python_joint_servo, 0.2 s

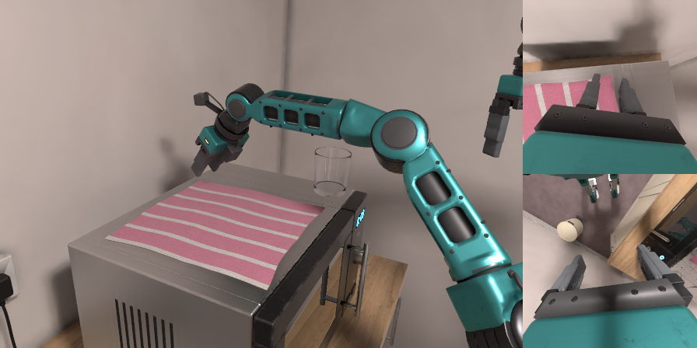R joints 158 4 -105 71 -23 105 -113, 283 30 452, 0 0 -100, 0 100 0, 94. L joints 132 5 127 52 45 55 -17, 617 523 335, 54 29 -79, 49 -87 1, 36. Torso joints 225. Camera -246 671 656, 89 -29 -36, -30 -95 3
right.servo_j([2.760, 0.063, -1.830, 1.235, -0.400, 1.841, -1.964])
right.gripper.move(0.094)
left.servo_j([2.304, 0.093, 2.211, 0.900, 0.787, 0.961, -0.300])
left.gripper.move(0.036)
torso.move(0.225)

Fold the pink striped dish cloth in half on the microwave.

right.servo_j([2.760, 0.062, -1.830, 1.234, -0.400, 1.841, -1.964])
left.servo_j([2.297, 0.096, 2.218, 0.905, 0.794, 0.943, -0.326])
